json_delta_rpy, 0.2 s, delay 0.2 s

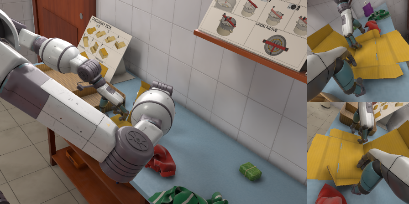R 627 -220 32, -8 -24 -97, 32 91 -26, 69, tips 21 13 153, 29 101 154, 6 103 154. L 600 -16 19, 5 -6 -100, -55 83 -8, 30, tips 26 -22 135, 24 -92 135, 9 -54 93. Base. Camera -148 -1115 893, 58 65 -50, 77 -63 8

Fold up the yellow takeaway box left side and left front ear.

{"right": {"grip": 0.66}, "left": {"position": {"x": 0.2, "y": -5.8, "z": 3.2}, "rotation": {"roll": 6.8, "pitch": 4.1, "yaw": -0.1}, "grip": 0.21, "thumb": {"thumb_x": -1.0, "thumb_y": -0.5, "thumb_z": -0.5}}}
